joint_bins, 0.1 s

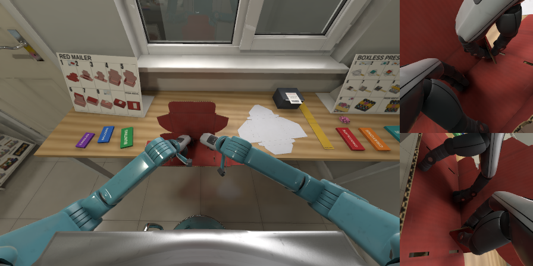R joints 35 27 -59 111 10 -59 8, 474 -44 772, 36 -10 -93, 58 80 14, 0, tips 14 43 121, 16 55 124, 5 56 124. L joints 24 20 -45 113 8 -72 41, 444 51 758, -1 -16 -99, -97 24 -3, 74, tips 15 -2 124, 21 -92 125, 4 -92 125. Torso joints 264. Base. Head 0 54. Camera 156 0 1309, 59 0 -81, 0 -100 0

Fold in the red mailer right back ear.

128 128 128 128 128 128 128 0 128 128 128 128 127 128 128 128 128 128 128 128 128 128 128 128 201 128 129 129 128 128 128 128 128 128 128 128 128 128 128 128
